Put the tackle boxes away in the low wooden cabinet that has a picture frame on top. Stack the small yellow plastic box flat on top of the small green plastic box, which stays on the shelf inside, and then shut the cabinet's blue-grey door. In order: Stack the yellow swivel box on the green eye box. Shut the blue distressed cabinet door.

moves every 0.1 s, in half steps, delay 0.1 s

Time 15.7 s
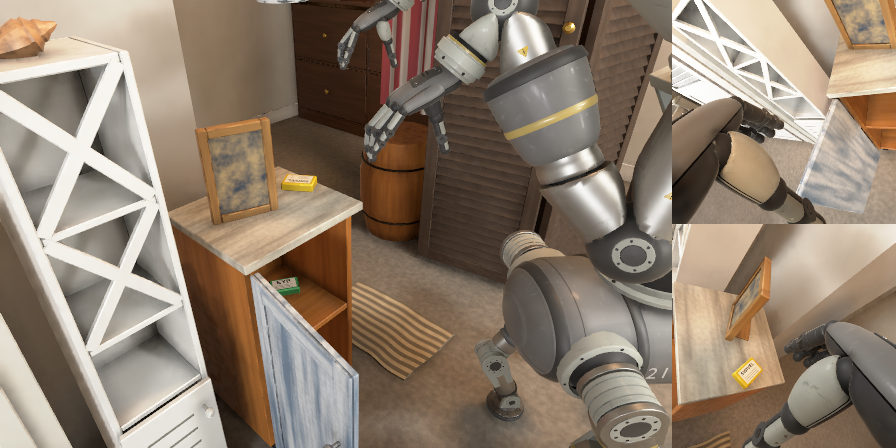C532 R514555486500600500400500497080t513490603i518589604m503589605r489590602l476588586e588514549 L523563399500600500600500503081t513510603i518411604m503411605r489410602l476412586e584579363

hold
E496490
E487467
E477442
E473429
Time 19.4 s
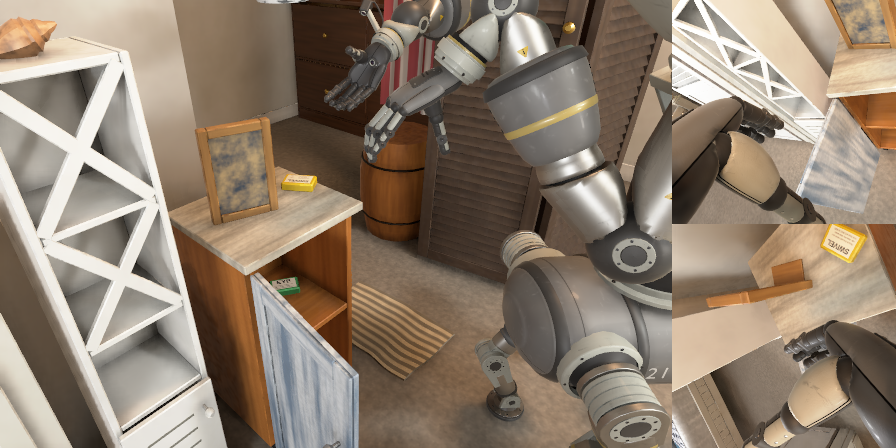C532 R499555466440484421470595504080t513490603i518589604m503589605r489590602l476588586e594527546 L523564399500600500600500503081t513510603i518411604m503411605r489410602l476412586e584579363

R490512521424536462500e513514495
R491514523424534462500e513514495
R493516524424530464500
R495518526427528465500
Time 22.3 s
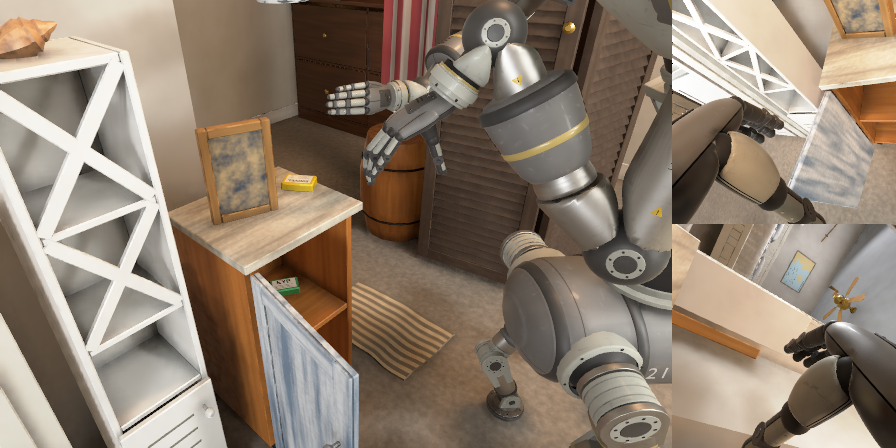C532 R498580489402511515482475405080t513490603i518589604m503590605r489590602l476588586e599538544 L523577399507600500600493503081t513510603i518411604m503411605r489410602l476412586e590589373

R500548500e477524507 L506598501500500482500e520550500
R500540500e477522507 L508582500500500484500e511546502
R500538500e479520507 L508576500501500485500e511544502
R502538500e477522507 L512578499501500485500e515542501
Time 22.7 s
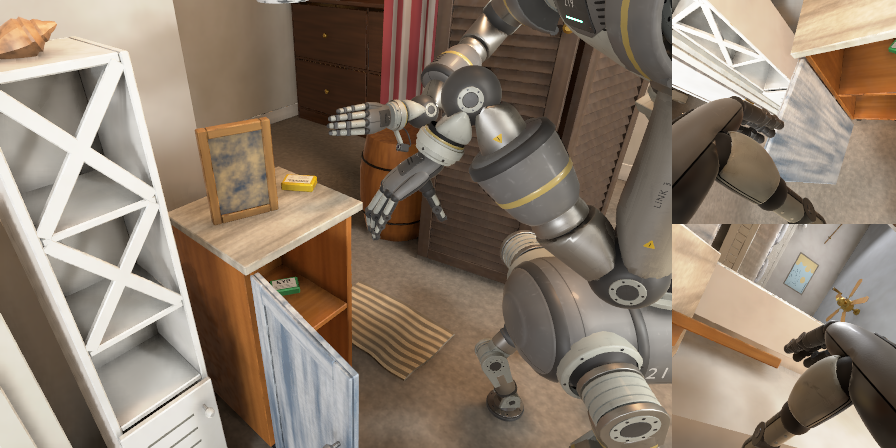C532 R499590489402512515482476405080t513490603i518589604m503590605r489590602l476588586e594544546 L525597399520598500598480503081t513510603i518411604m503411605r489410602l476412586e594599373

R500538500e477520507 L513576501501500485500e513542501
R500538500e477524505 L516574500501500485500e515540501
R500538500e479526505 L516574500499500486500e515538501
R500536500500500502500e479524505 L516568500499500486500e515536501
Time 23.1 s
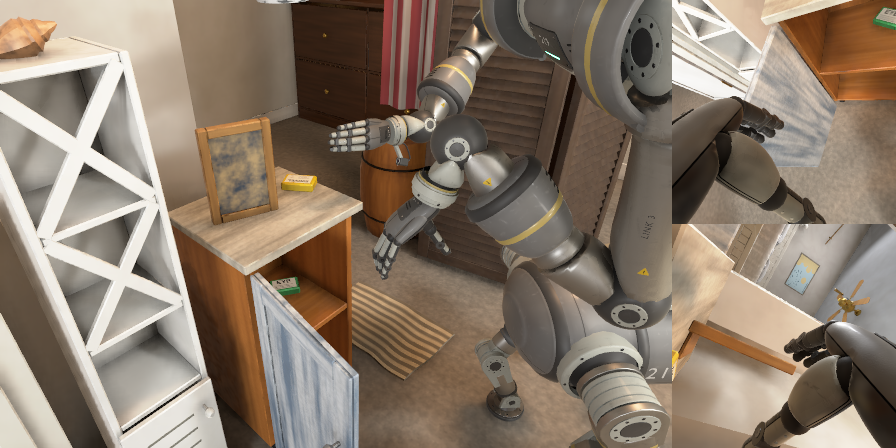C532 R499599489402511515482476405080t513490603i518589604m503590605r489590602l476588586e589549547 L529614399531595501595469503081t513510603i518411604m503411605r489410602l476412586e597608373

R498534500e480526502 L516562500501500487500e513534501
R498532500498500502500e482528502 L518560500501500487500e513534501
R500528498498500502500e479522505 L516550500500500490500e509534502
R498518498501500504500e477512505 L510532500501500494500e501530504
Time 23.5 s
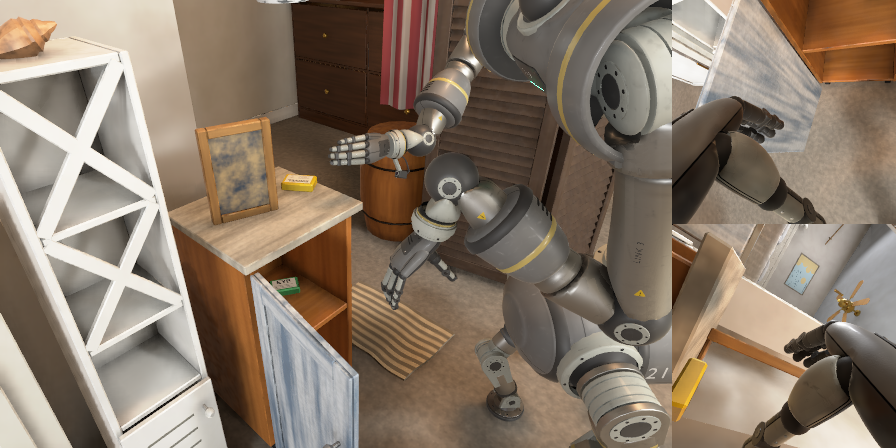C532 R498606489402510515482475405080t513490603i518589604m503590605r489590602l476588586e585554548 L533626399539592501592461503081t513510603i518411604m503411605r489410602l476412586e600616373

R498506500e490506502 L504514501
Re500502500
hold
L500502500
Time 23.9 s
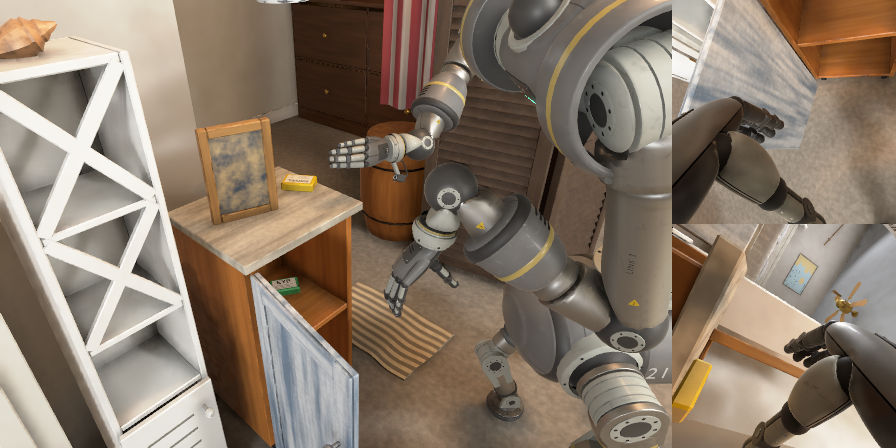C532 R498606489402509515483475405080t513490603i518589604m503590605r489590602l476588586e583554549 L533628399540592501592460502081t513510603i518411604m503411605r489410602l476412586e600618373

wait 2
Rr500499500
Ri501500500r500485501l500495502
Ri502500500m501500500r500459492l503472506
Rm502500500r502448467l506450491
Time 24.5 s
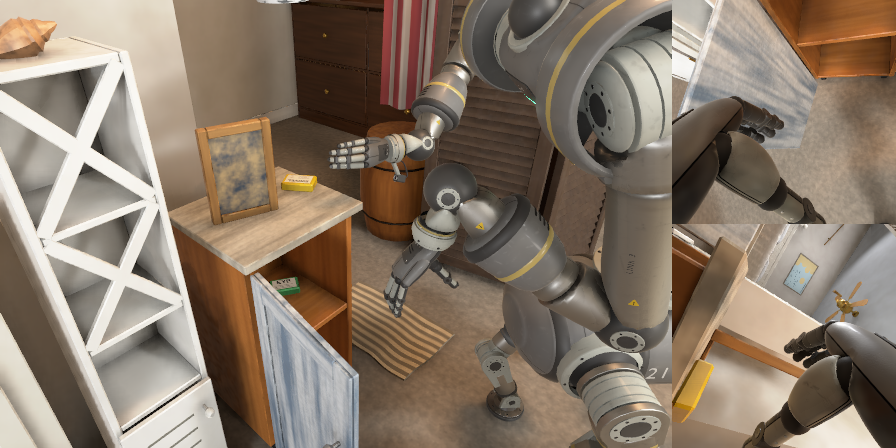C532 R498607489402509516483475405080t513490603i518589604m503590605r489580603l477584588e584554548 L533628399540592501592460502081t513510603i518411604m503411605r489410602l476412586e600618374

Rr502463457l506453467
Rr502486464l502474462
Rl501496474
Rl501501492
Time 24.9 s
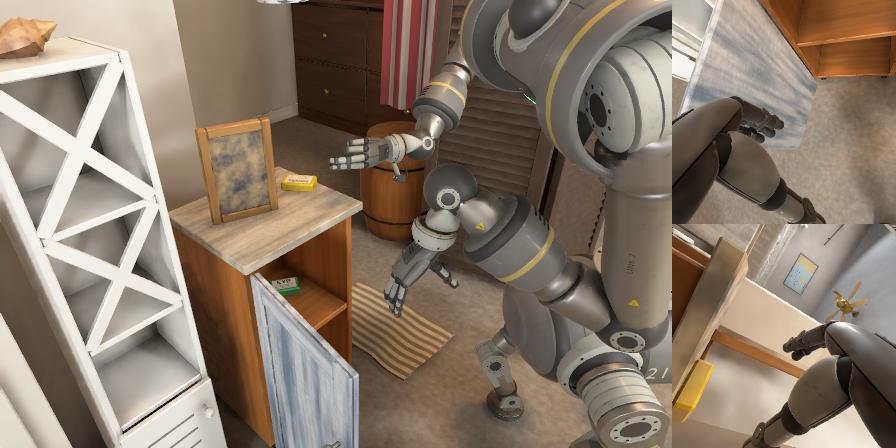C532 R498607489402509516483475405080t513490603i520589604m505589605r491534559l482532556e584554548 L533628399540592501592460502081t513510603i518411604m503411605r489410602l476412586e600618373

Rr500500498
R499502496498508500500l500500498
R498504492498516502500l500500498
R500504490498526502500
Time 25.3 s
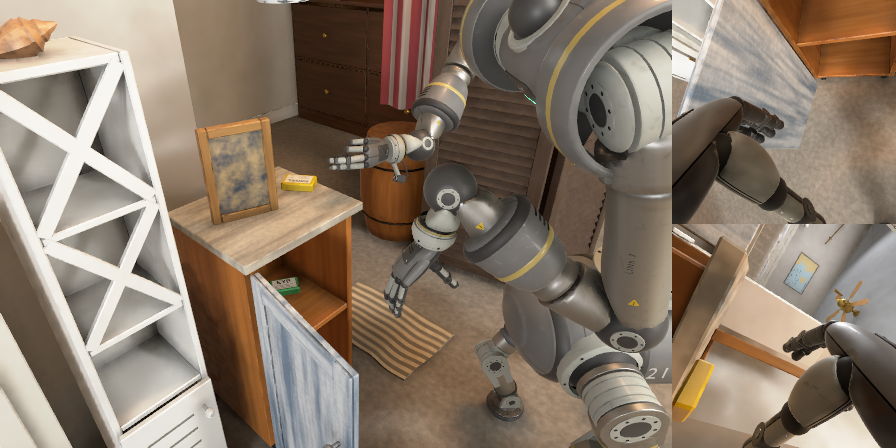C532 R498607489402509520479475406080t513489603i520589604m505589605r492534556l482533551e588560547 L533628399540592501592460502081t513510603i518411604m503411605r489410602l476412586e600618373

R501504485498532500500
R500502482497534497500
R498502482497534497500
R497500486495536495500e536578441
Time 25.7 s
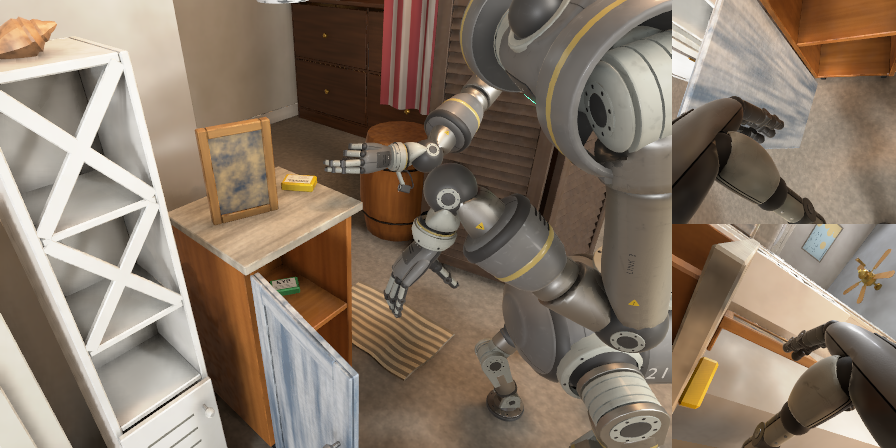C532 R498608486410510542457473414080t513489603i520589604m505589605r492534555l482532550e601578536 L533628399540592501592460502081t513510603i518411604m503411605r489410602l476412586e600618373

R496496491494536493500
R494496493496536493500
R493496495494536491500
R489492498492534490500
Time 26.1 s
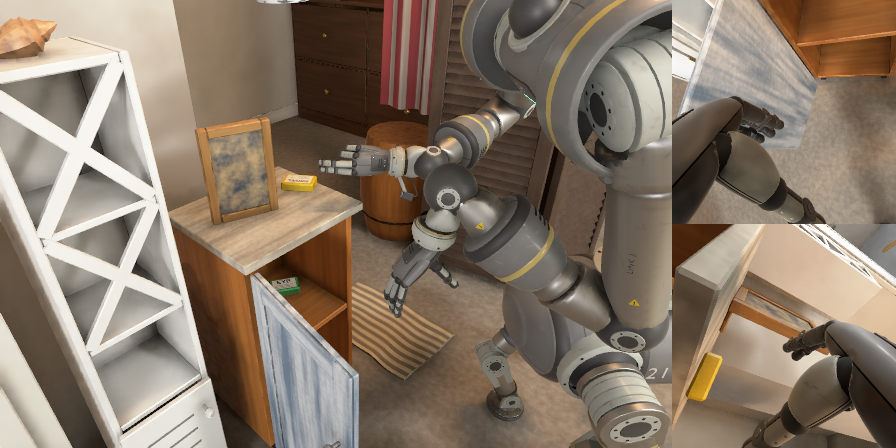C532 R497607485425516564434473430080t513489603i520589604m505589605r492534555l482532550e605593522 L533628399540592501592460502081t513510603i518411604m503411605r489410602l476412586e600618373

R486492503492534490500
R483492508491534488500
R478494511489532486500e462548449
R474494512488530484500e452544451
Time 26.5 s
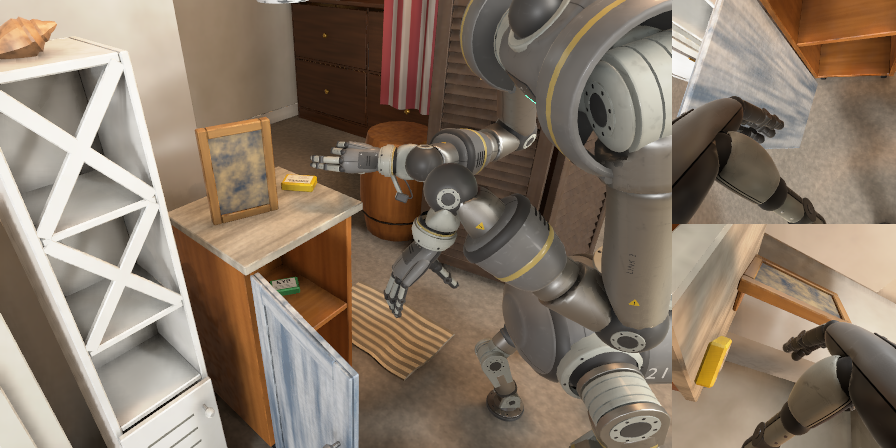C532 R495606486446527579416475451080t513489603i520589604m505589605r492534555l482532550e599605510 L533628399540592501592460502081t513510603i518411604m503411605r489410602l476412586e600618373

R472496514486530485500e447544446
R472496514484530485500e442542443
R470498513484530485500e436536443
R468498513482530485500
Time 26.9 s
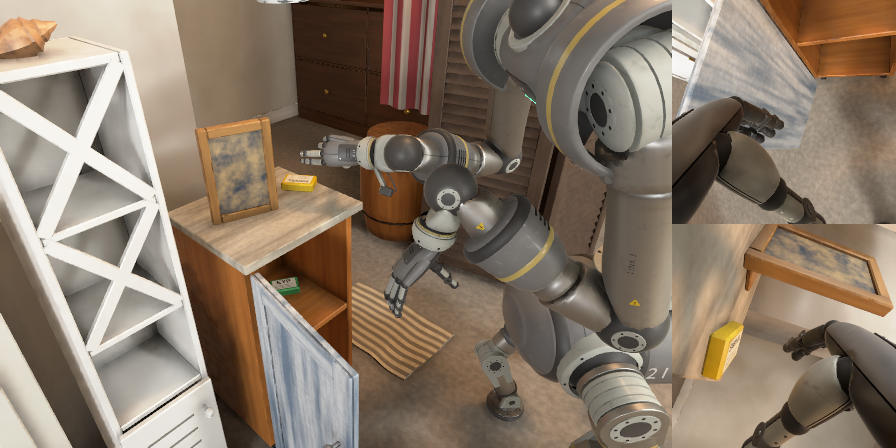C532 R489606490468541586405482474080t513489603i520589604m505589605r492534555l482532550e586614498 L533628399540592501592460502081t513510603i518411604m503411605r489410602l476412586e600618373

R468500511482530485500
R468502511482528485500
R467504509480528486500
R469506509481528488500
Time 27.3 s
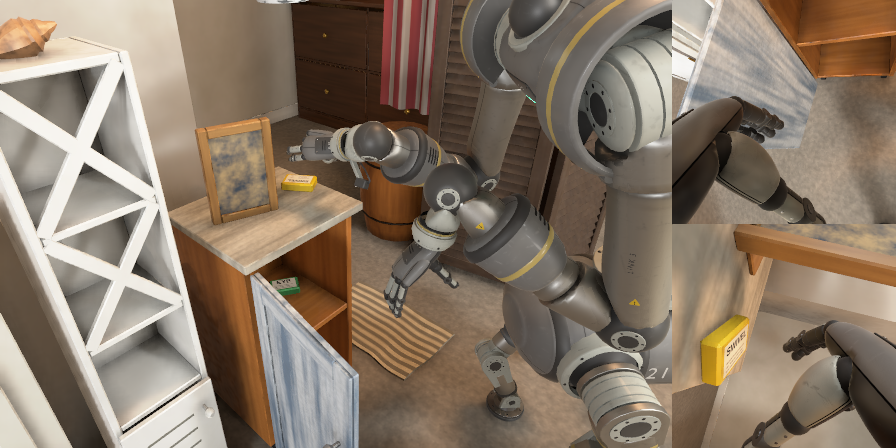C532 R483606492492554584401490497080t513489603i520589604m505589605r492534555l482532550e571618485 L533628399540592501592460502081t513510603i518411604m503411605r489410602l476412586e600618373

R471506507483524489500e433498476
R477504505488520490500e444492496
R482504502490516494500e457492501
hold
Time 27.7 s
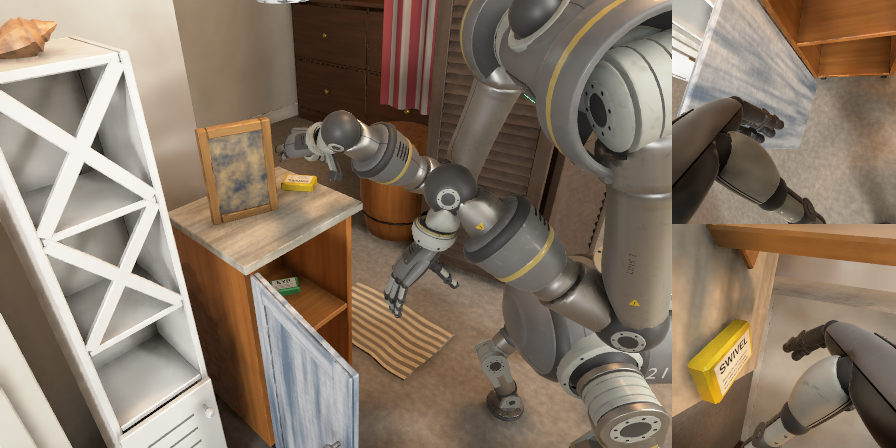C532 R478608493511564576401499515080t513489603i520589604m505589605r492534555l482532550e558617482 L533628399540592501592460502081t513510603i518411604m503411605r489410602l476412586e600618373

R498502500498502498500
hold
hold
R493514497
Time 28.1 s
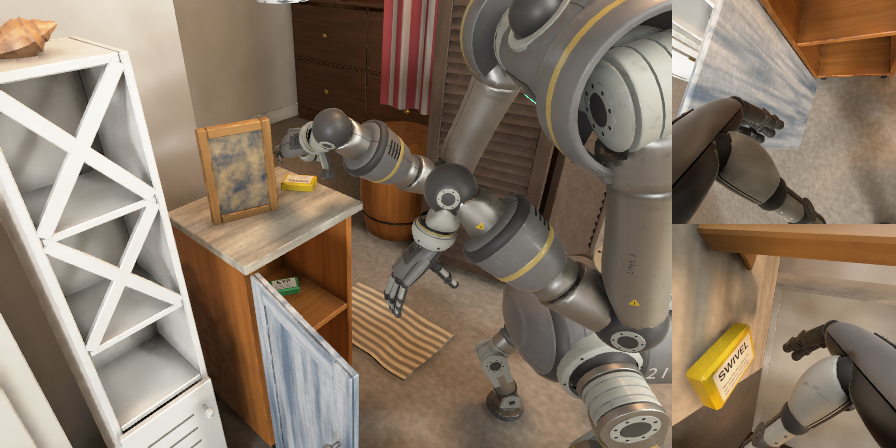C532 R477608493513565575402500517080t513489603i520589604m505589605r492534555l482532550e558617482 L533628399540592501592460502081t513510603i518411604m503411605r489410602l476412586e600618373

R488530494
R490538494
R493540495
R498536498
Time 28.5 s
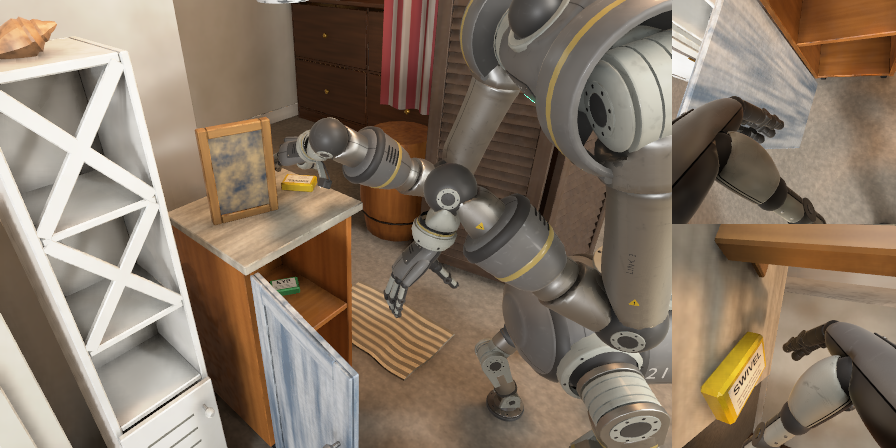C532 R475614492513565575402500517080t513489603i520589604m505589605r492534555l482532550e559617481 L533628399540592501592460502081t513510603i518411604m503411605r489410602l476412586e600618373

R500532500
R500526500
R498520498
R500512500
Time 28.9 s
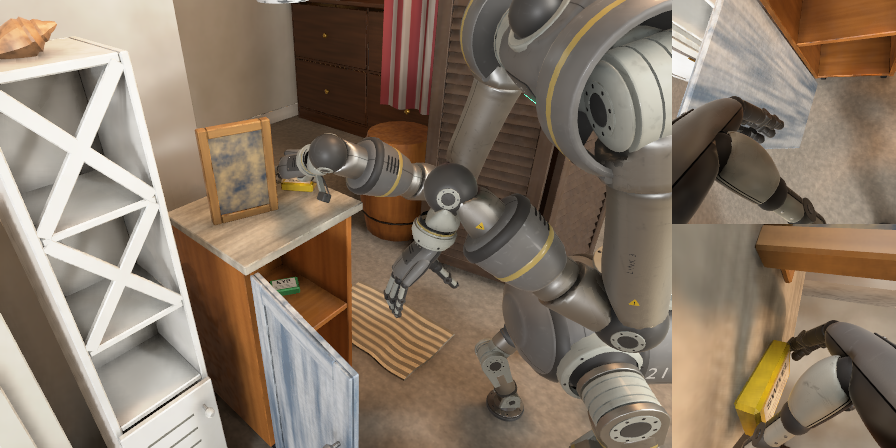C532 R475621492513565575402500517080t513489603i520589604m505589605r492534555l482532550e562618481 L533628399540592501592460502081t513510603i518411604m503411605r489410602l476412586e600618373

hold
hold
Ri500496501m500498500
Rm500495500
hold
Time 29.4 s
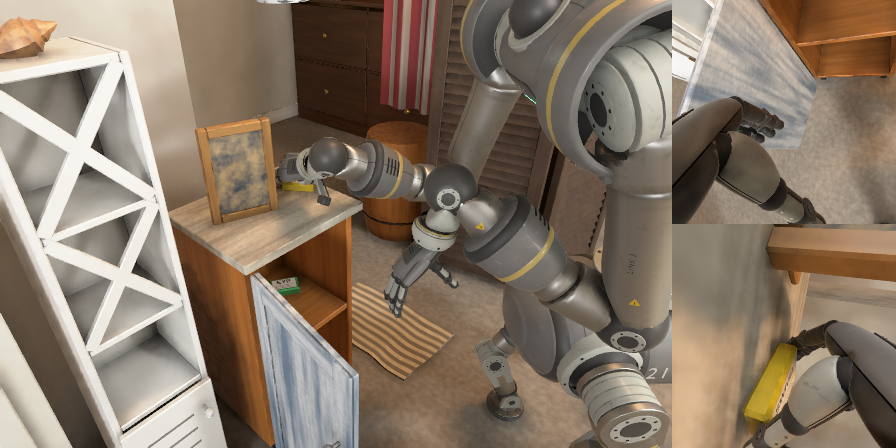C532 R475622492513565575402500517080t512489603i519587605m505587605r492534555l482532550e562618481 L533628399540592501592460502081t513510603i518411604m503411605r489410602l476412586e600618373

Rm500495500
Rm500495500
Rm500495500
Rm500495500
Rt501502501i501497501m500499500
Rt501511503i500493502m500497500r500500499l500501499
Rt501519504i500489502m500493500r500500497l501500498
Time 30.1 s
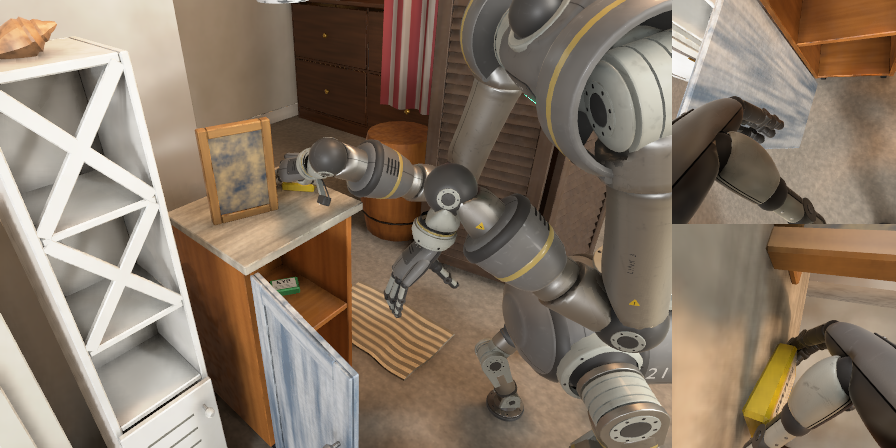C532 R475622492513565575401500517080t512488603i519587605m505581605r492534555l482532550e562618481 L533628399540592501592460502081t513510603i518411604m503411605r489410602l476412586e600618373

Rt501525504i500487502m500489499l501500498
Ri500489502m500489500l501500498
Rt503522504m500488500r500500498l500500498
Ri500490502m500487500r500500498l500500498
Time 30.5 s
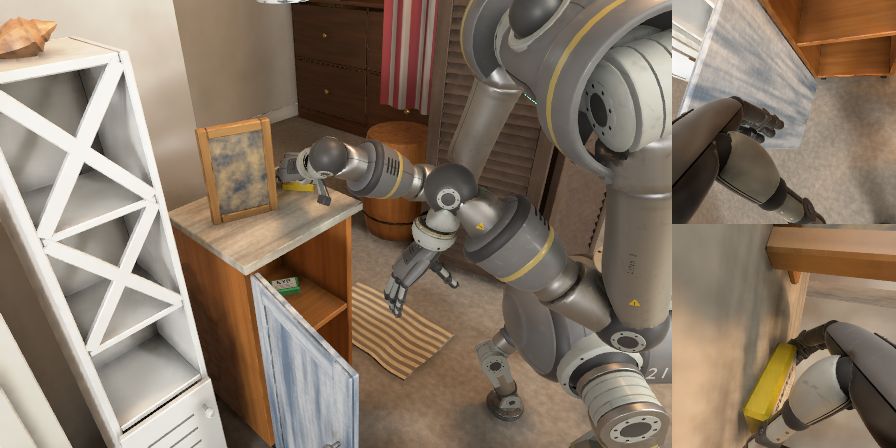C532 R475621492513565575401500517073t510496605i519582606m505580605r492534553l483533548e562618481 L533628399540592501592460502081t513510603i518411604m503411605r489410602l476412586e600618373

Rt505517503m499487499r500500498l500500498
hold
Rm499489499r500500498l500501498
hold
Rt506519503i500492501r500501498l500501498
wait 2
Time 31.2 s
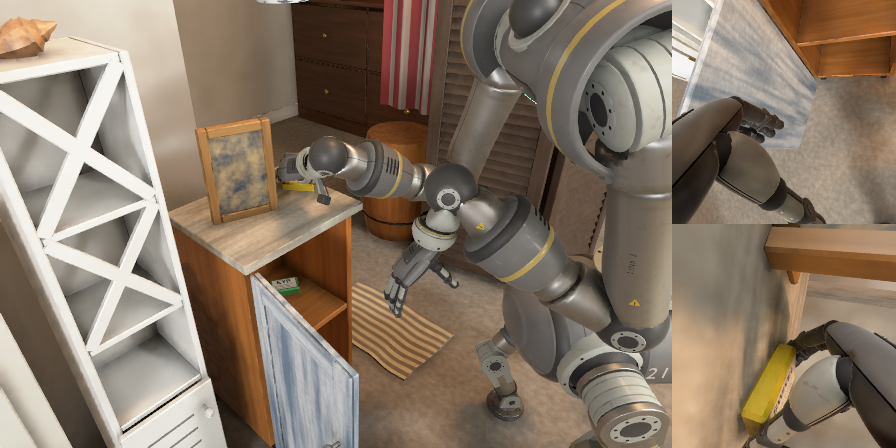C532 R475621492513565575402500517073t510494604i519581606m505579605r492534548l482534544e562618481 L533628399540592501592460502081t513510603i518411604m503411605r489410602l476412586e600618373

R502492500
R504478499t507518503r500501499l500501499
R504466501
R504462501t499518502
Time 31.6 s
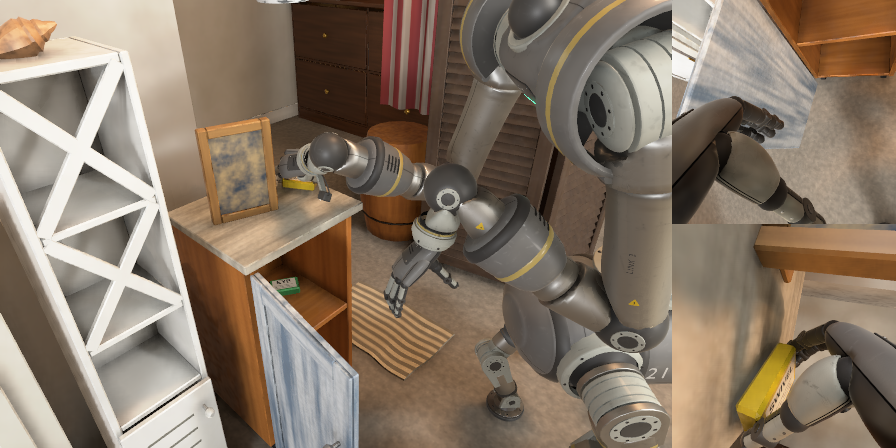C532 R476617492513565575401500517073t517494605i519581606m505578605r492535547l482535543e561618481 L533628399540592501592460502081t513510603i518411604m503411605r489410602l476412586e600618373

R502476500
Rt496518502r499501499
hold
hold
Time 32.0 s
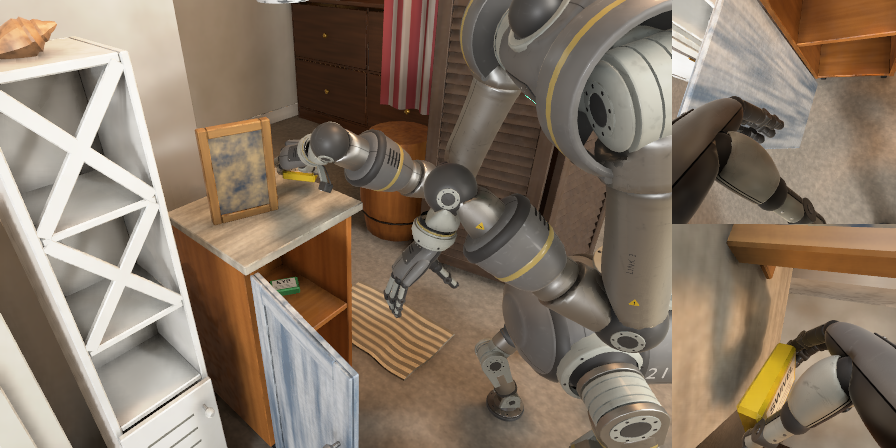C532 R476614492513565575402500517072t513495605i519580606m505579605r491536547l482535543e560618481 L533628399540592501592460502081t513510603i518411604m503411605r489410602l476412586e600618373

R508498490500492500500
R516496478500484498500e519500512
R523494466501476496500e526502515
R529494457501472496500e532502513
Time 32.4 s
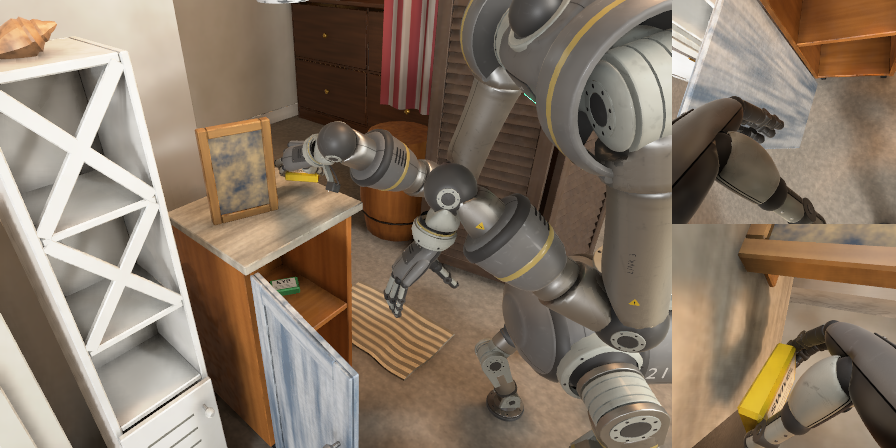C532 R479613488506565576400501506072t513495605i519580606m505579605r491536547l482535543e563618482 L533628399540592501592460502081t513510603i518411604m503411605r489410602l476412586e600618373

R533492447499468494500t498517503m501490500
R534492443499464494500
R534492441499464494500
R534492439499464494500t501517501i500491500m500492499
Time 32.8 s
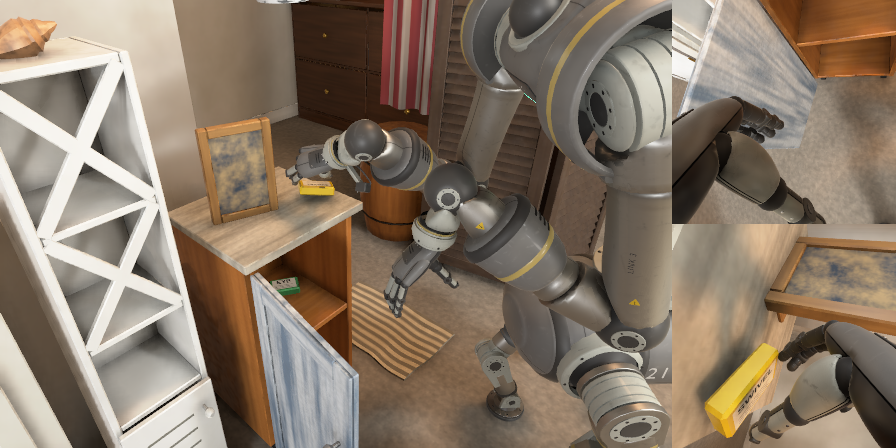C532 R486612476489565575402505481051t511509607i519574607m506570605r491536547l482535543e571618484 L533628399540592501592460502081t513510603i518411604m503411605r489410602l476412586e600618373

R531494438499464494500t502511499i500493499
R531496438499464494500t501484497i501507498m500498500r500498509l501498507
R529498438499464494500t500482497i501507499m500496501
R527502439499464494500t500486498i501502500m500496501
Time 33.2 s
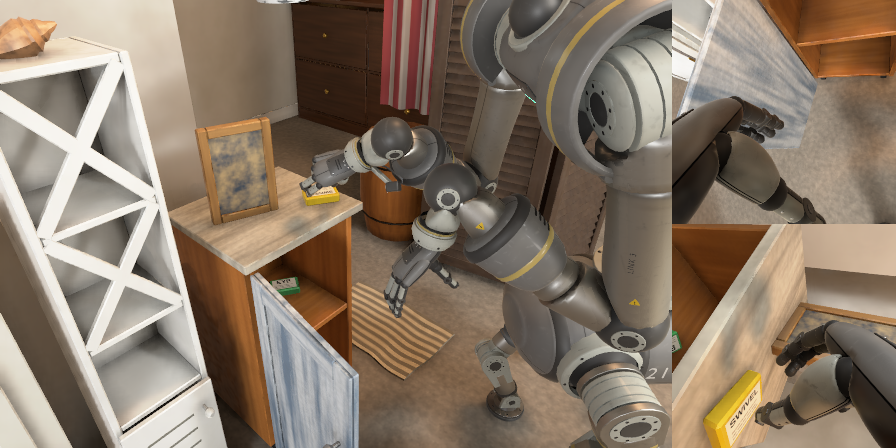C532 R492611461471567569411509454054t513504606i520575606m506565605r491534553l482533548e575618485 L533628399540592501592460502081t513510603i518411604m503411605r489410602l476412586e600618373

R525506439499464494500t500497499i500496500m500495500e509498512
R523510439499464494500t500502500m500494500l500500501e505498513
R522516442499464494500t500503500i500497500m500494500
R520524442499464494500t500503500i500496500m500495500
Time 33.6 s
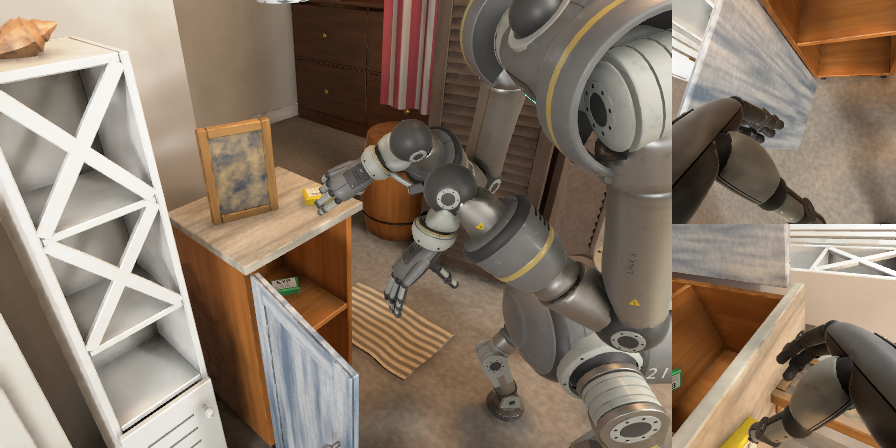C532 R496613448457568559428512432050t513502605i520571606m506558606r491534555l482533550e577618488 L533628399540592501592460502081t513510603i518411604m503411605r489410602l476412586e600618373

R515538447499464494500t500503500i500496500m500494500
R508554455499464494500t500503500i500496500m500494500
R498574466499464494500t500503500i500495500m500494500
R491590477499468496500t500504500i500495500m500494500
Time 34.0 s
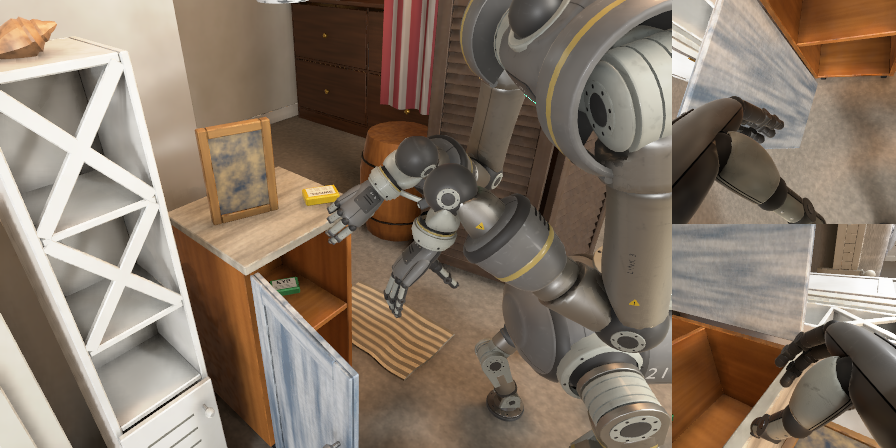C532 R498624437445571545449515415040t513506605i520566606m506551606r491534556l482533550e579616494 L533628399540592501592460502081t513510603i518411604m503411605r489410602l476412586e600618373

R484600491499474496500i500494500m500494500
R478602503499480496500t500504500i500494500m500494500
R472600514500486498500t500505500i500494500m500494500
R470598521498490500500t500506500i500494500
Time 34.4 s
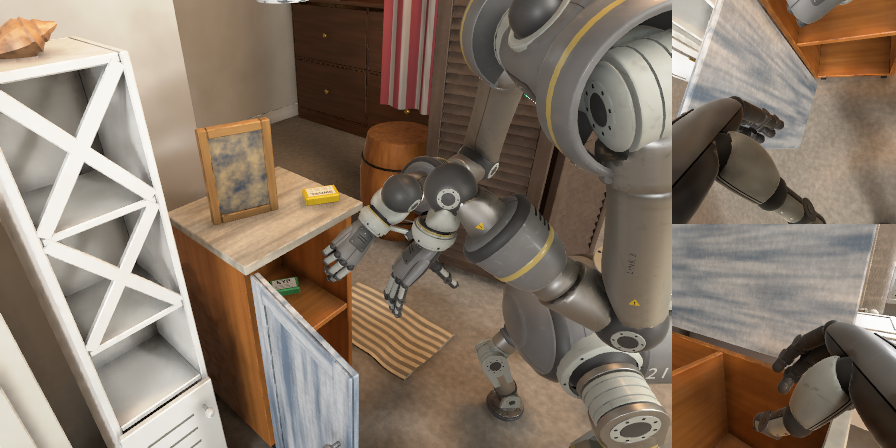C532 R492649438440572536464516408026t513511605i520558606m506543606r491534556l482533550e578613501 L533628399540592501592460502081t513510603i518411604m503411605r489410602l476412586e600618373

R465596528498496500500t500507500i500494500
R462592533500502500500t500507500i500494500
R459588538500508500500t500508500i500493500
R454582543500514502500t500508500i500493500
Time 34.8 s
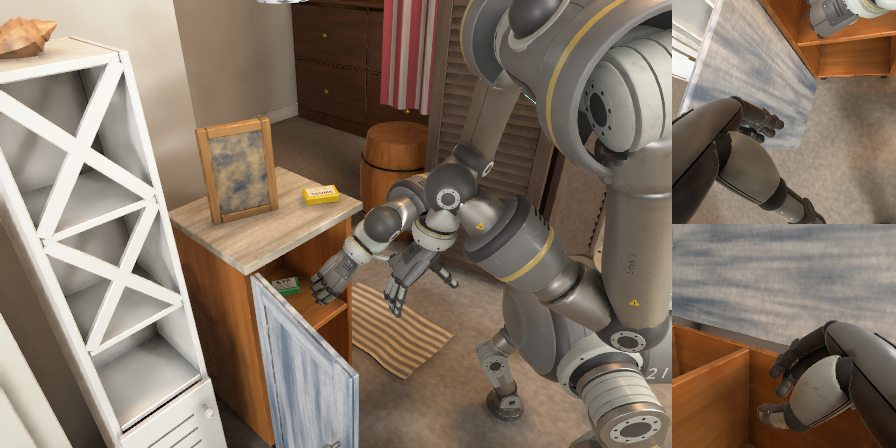C532 R485667444441572536462515409015t513519605i520551606m506542606r491534556l482533550e575614500 L533628399540592501592460502081t513510603i518411604m503411605r489410602l476412586e600618373

R448572551501524504500t500508499i500493499
R447562555499530504500t500508499i500493499
R453546554499532506500t500507500
R458532548501534506500
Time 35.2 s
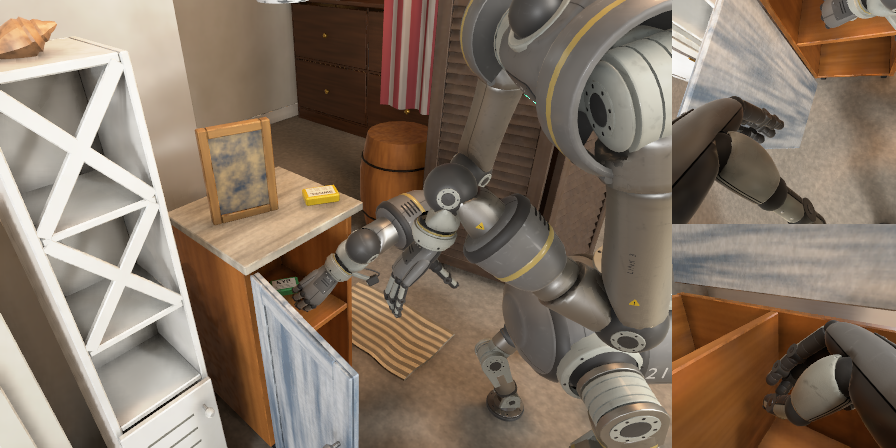C532 R474680456447570548444514418001t513528604i520543605m506541606r491534556l482533550e573617490 L533628399540592501592460502081t513510603i518411604m503411605r489410602l476412586e600618373

R466522542501532504500t500505500e490512447
R472514539501530504500t500506500e485506462
R478508538501530504500t500506500e482504473
R479506535501528504500t500503499i499499500m500499499e480502482
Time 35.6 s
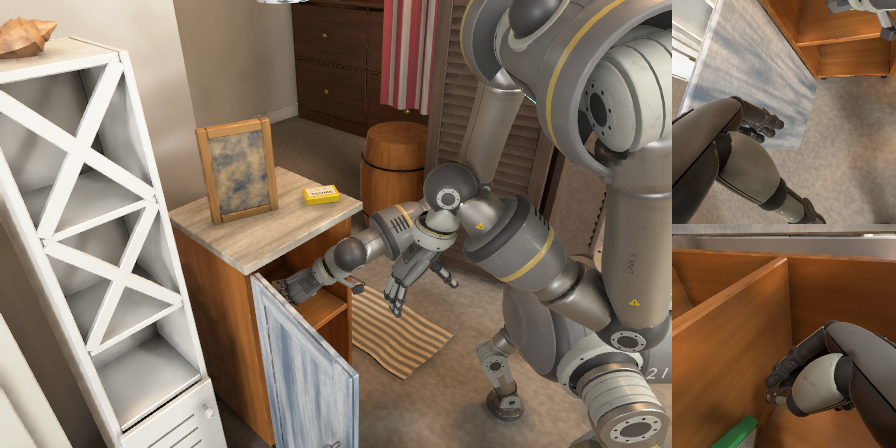C532 R468684465458569559426512434000t513533605i520542605m506542606r491534556l482533550e570619481 L533628399540592501592460502081t513510603i518411604m503411605r489410602l476412586e600618373

R483504533501526504500t501511496i498494499m499495497r500500498l500500498e479500490
R485502532501524504500t501516493i498492497m499492495e478498495
R486500530501524504500t502521490i497489495m499491494r500500497l501500498e479498498
R488500529501522504500t502518492i498492496m499492495l501500498e478496503
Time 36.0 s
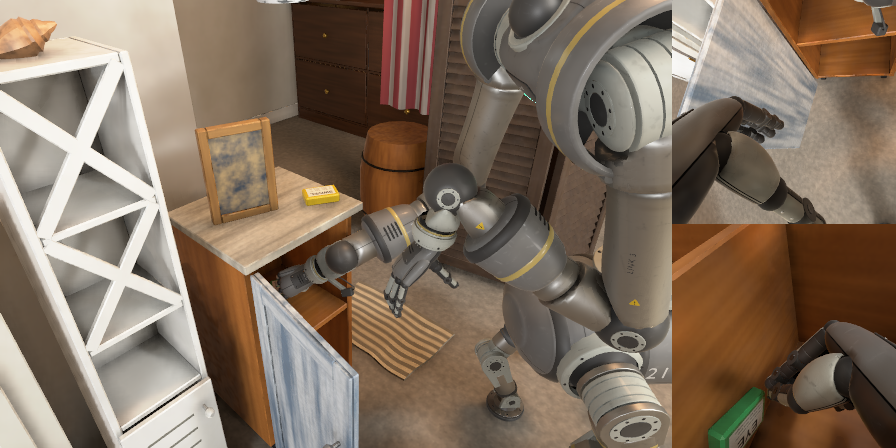C532 R465685473468567567415510449000t512536604i519539604m505540604r491534553l482533548e565619480 L533628399540592501592460502081t513510603i518411604m503411605r489410602l476412586e600618373

R490500527501520504500t503519491i497492496r500500498e477494507
R492498528501520504500r500500498l500500498e477494509
R494498526500520502500t503515493r500500498l500500498e481496506
R495498524500518502500r500500498e484498503
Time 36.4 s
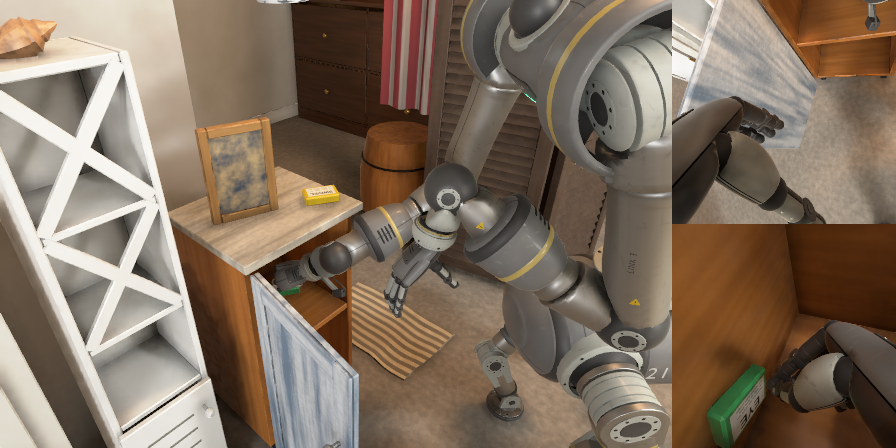C532 R464685479477566571408508462000t511540602i517542605m502538603r491534551l482533546e561618481 L533628399540592501592460502081t513510603i518411604m503411605r489410602l476412586e600618373

R491494523501516504500r500500498l500501498e485498499
R485492524501516504500r500501498
R481490525501514504500r500501498l500501498
R479490523501512504500
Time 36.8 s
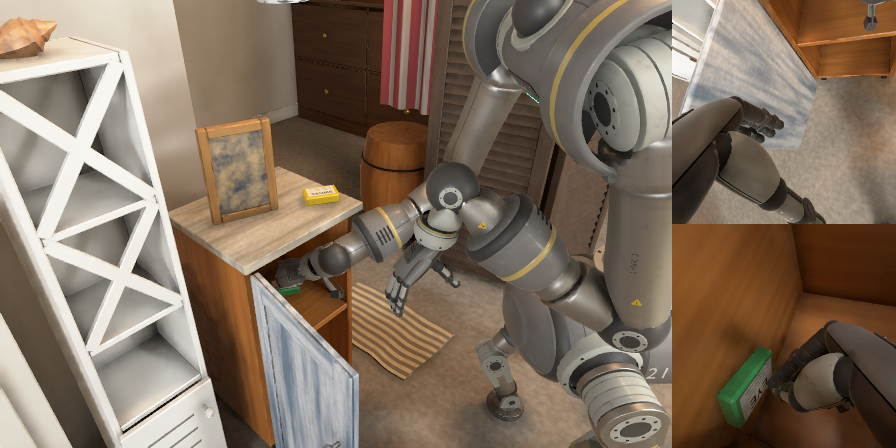C532 R466685482484566573404508472000t511540602i517542605m502538603r492535549l482534544e560618480 L534627399540592501592460502081t513510603i518411604m503411605r489410602l476412586e600618373

R497506497500498498500r500501499l500501499
Rr500501499
R497506497500496498500r500501499
Rr500501499
hold
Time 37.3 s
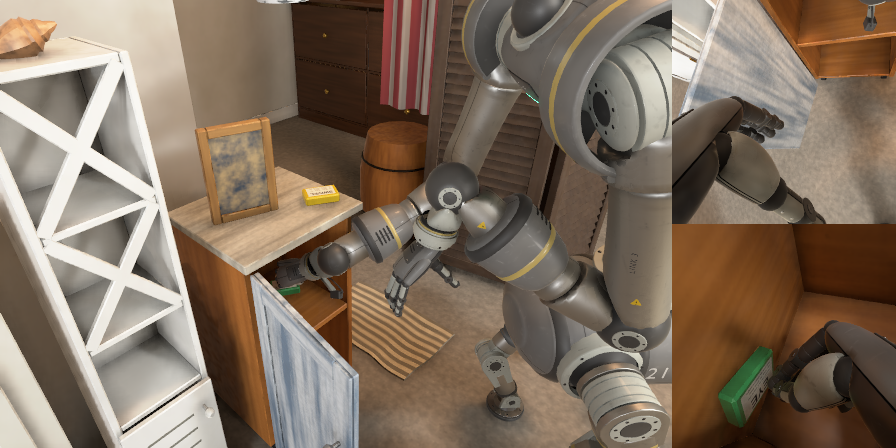C532 R465686481484566573405508471000t511540602i517542605m502538603r492536547l482535543e560618480 L533628399540592501592460502081t513510603i518411604m503411605r489410602l476412586e600618373

R502498498
R511492483502496498500
R526484459505490495500t503512494i500490496m502495497e523504509
R538474440507486492500t502495501i502504501m502507502r500498502l500500501e531504510
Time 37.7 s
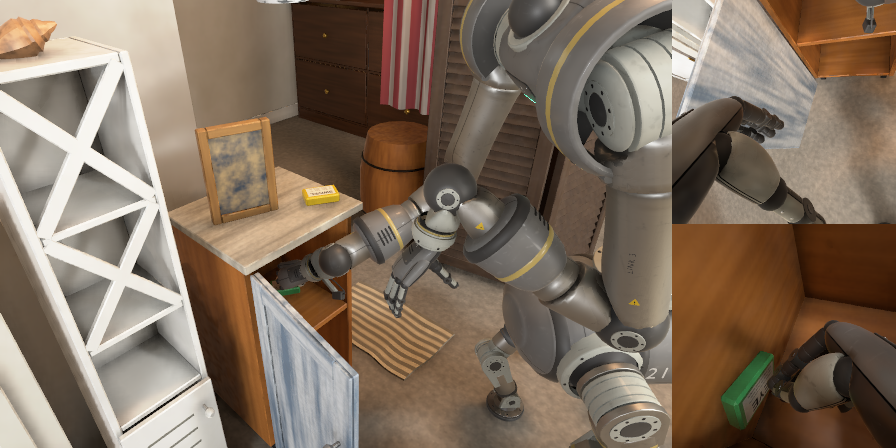C532 R468684477482566573406511468000t512540603i518542605m503539603r492536547l482535543e562618481 L533628399540592501592460502081t513510603i518411604m503411605r489410602l476412586e600618373

R544466431506484490500t501470504i503523503m502527504r500498505l501498505
R546456422504480489500t500459502i502537500m501540502r500499505
R550450419504478489500t500464501i500531499r500499504l500499503
R550444421505478487500t500481498i499518497m500518498r500500502l500500501
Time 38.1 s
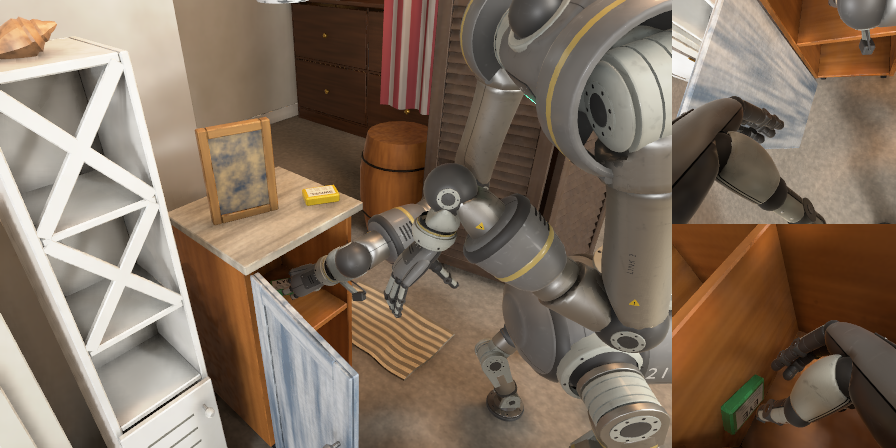C532 R478675461476565573413519455057t513505606i521574607m505574607r492534552l482533547e571619481 L533628399540592501592460502081t513510603i518411604m503411605r489410602l476412586e600618373

R549438424503478485500r500500502l500500501
R544432429501476485500r500500502
R541426434501474485500l500500501e507500503
R536420439498474484500r500500502l500500501e497498505
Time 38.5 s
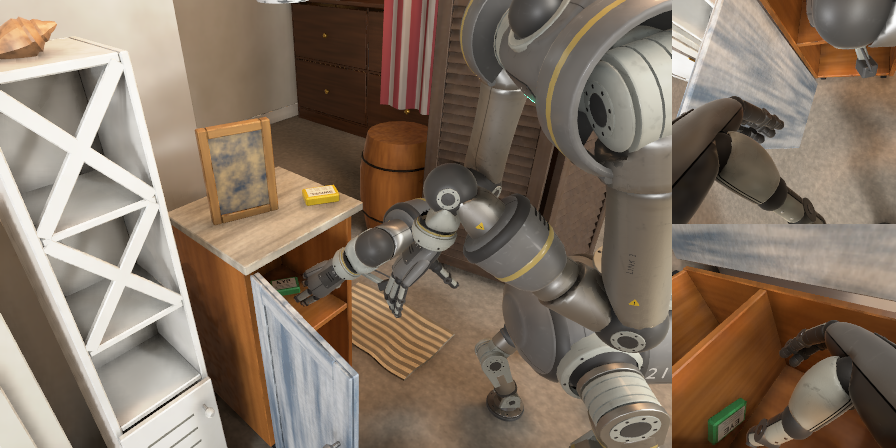C532 R487660445471566569425529440070t513498605i520580605m505580605r492534554l482533548e575619480 L533628399540592501592460502081t513510603i518411604m503411605r489410602l476412586e600618373

R531414446496472482500r500500501l500500501e490500502
R526406453494470483500e482500502
R521402465493468485500
R514402480491468486500l501500501
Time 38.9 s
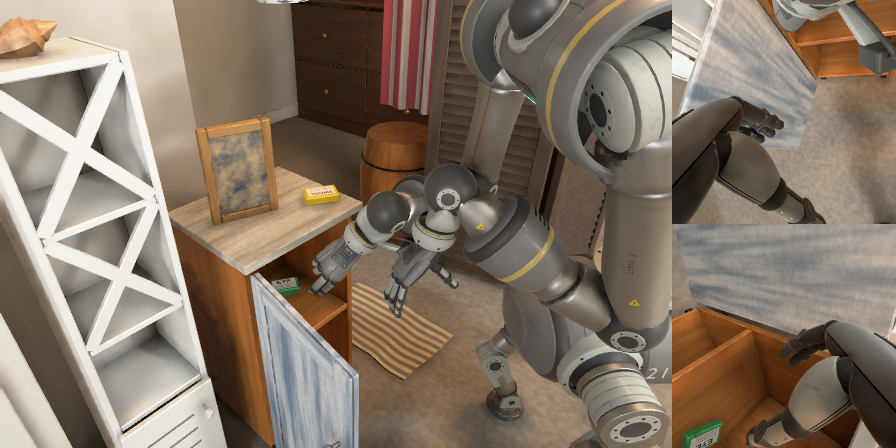C532 R493640434464573558445534424070t513498604i520581605m505581605r492534555l482533549e572619481 L533628399540592501592460502081t513510603i518411604m503411605r489410602l476412586e600618373

R507406494489468488500
R502414510488468490500
R497422525486468493500
R493430541485466497500
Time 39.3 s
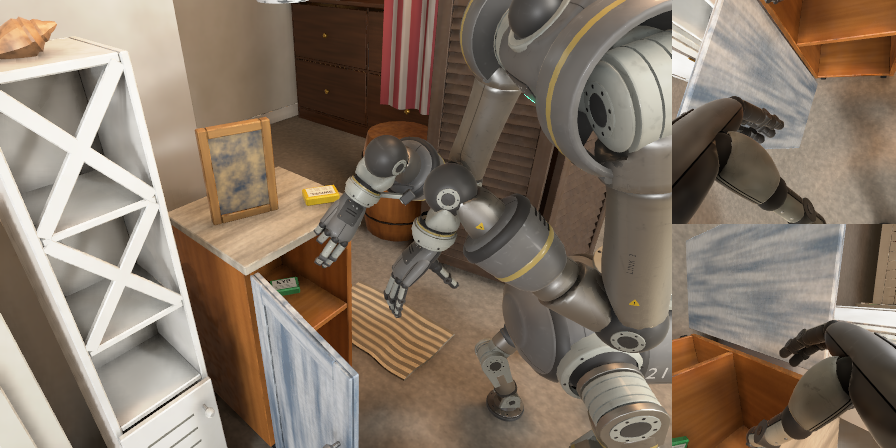C532 R494621435457580541468529410070t513498604i520581605m505581605r492534555l483533550e564617487 L533628399540592501592460502081t513510603i518411604m503411605r489410602l476412586e600618373

R491442553486466501500
R492456565485468505500
R494470573483468508500
R494478581484468512500e548454598
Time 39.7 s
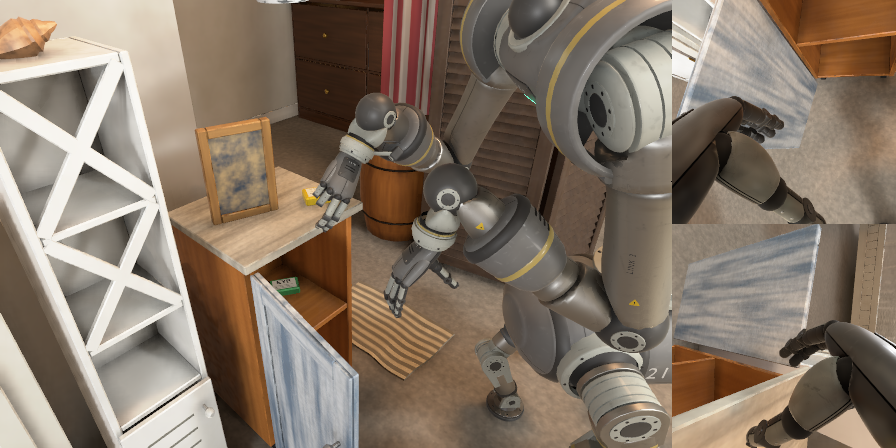C532 R492611448446582520492518402070t513498604i520581605m505581605r492534555l483533550e565610505 L533628399540592501592460502081t513510603i518411604m503411605r489410602l476412586e600618373

R495484587483470514500e564448592
R502492590483470516500e574446582
R505498587484472518500e576448565
R508500582485476518500e572454545
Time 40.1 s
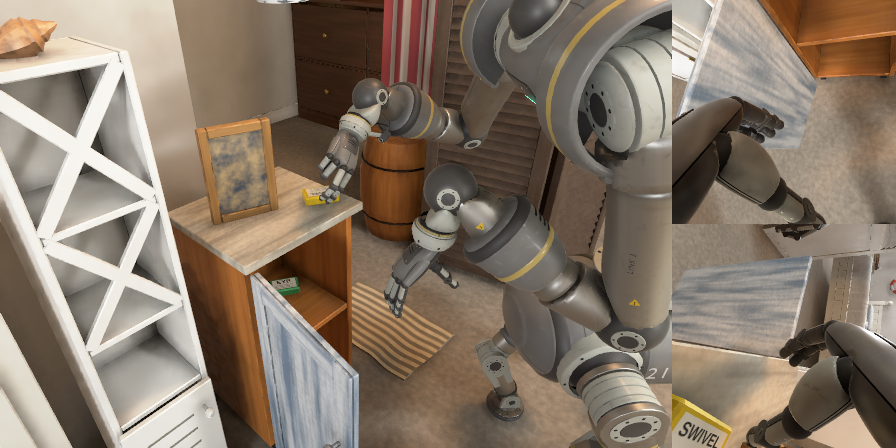C532 R492609466435576496513506401070t513498604i520581605m505581605r492534555l483533550e580599523 L533628399540592501592460502081t513510603i518411604m503411605r489410602l476412586e600618373

R510502574487478517500e561468525
R511502559489482515500
R509502539494488510500
R504500518497496505500
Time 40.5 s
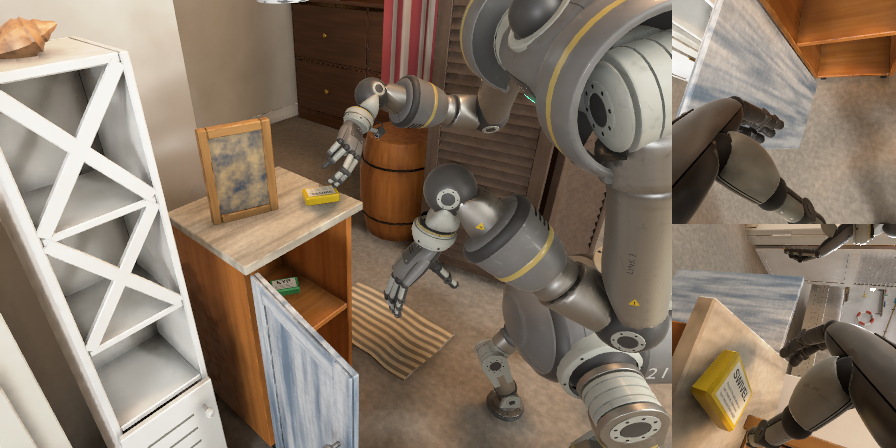C532 R494609479429568482525500403070t513498604i520581605m505581605r492534555l483533550e591594526 L533628399540592501592460502081t513510603i518411604m503411605r489410602l476412586e600618373

hold
hold
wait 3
R500502498
hold
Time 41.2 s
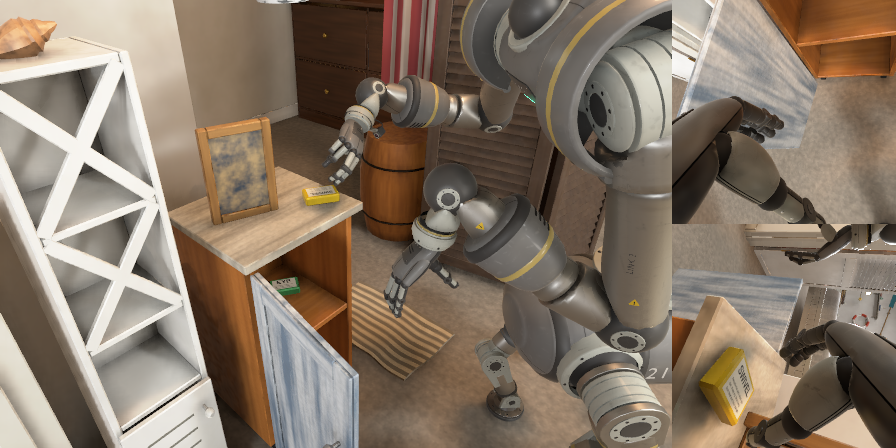C532 R494609479428567481525500403070t513498604i520581605m505581605r492534555l483533550e591594526 L533628399540592501592460502081t513510603i518411604m503411605r489410602l476412586e600618373

hold
hold
R498520498
R496540499500498500500
R494548499
